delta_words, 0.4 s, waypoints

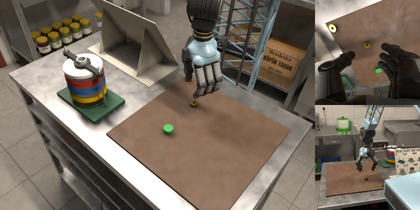R 131 596 730, -1 100 1, 45 1 -89, 70, tips 0 -48 176, 30 46 179, 0 46 178, -30 46 178. Base. Camera 718, 0 69 72, 100 1 0

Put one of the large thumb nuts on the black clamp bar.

R right 1 down 33 tipaway 0 close 1t500500500i500500500m500500500r500500500 B500500500
